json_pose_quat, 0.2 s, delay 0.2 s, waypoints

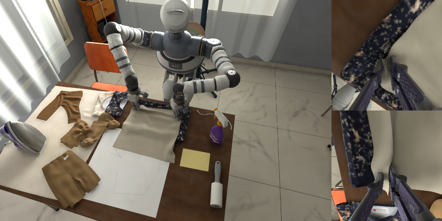R 401 -165 28, -1 1 -100, 100 0 -1, 12. L 406 101 30, 0 0 -100, 70 -72 0, 14. Camera 1167 271 1064, -59 -19 -78, -27 96 -3
{"right": {"position": [0.401, -0.165, 0.028], "rotation": [0.005, -0.707, -0.707, 0.001], "gripper": 0.012}, "left": {"position": [0.406, 0.101, 0.030], "rotation": [0.002, -0.926, -0.377, 0.000], "gripper": 0.014}}

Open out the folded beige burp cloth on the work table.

{"right": {"rotation": [0.006, -0.707, -0.707, 0.002], "gripper": 0.007}, "left": {"position": [0.406, 0.102, 0.029], "rotation": [0.003, -0.926, -0.378, 0.000], "gripper": 0.007}}
